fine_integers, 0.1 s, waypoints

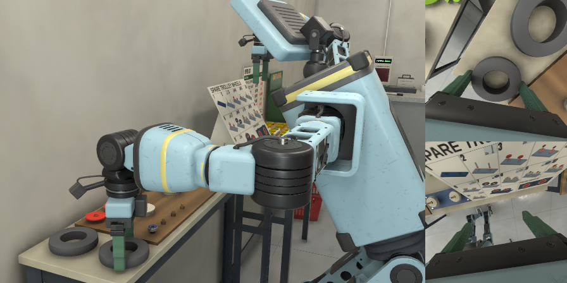R 365 -300 285, 0 0 -100, 0 -100 0, 110. L 391 567 9, 1 0 -100, 42 -91 0, 99. Base. Camera -41 1190 421, 36 -90 -24, -93 -38 2
36537,-30043,28493,-31416,1,0,11000,39109,56694,929,-30655,-6767,-93,9855,0,0,0

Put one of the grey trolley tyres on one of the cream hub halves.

36535,-29989,28550,-31416,1,-1,11000,39298,53576,3829,-30728,-6738,-103,8879,24,-49,-5
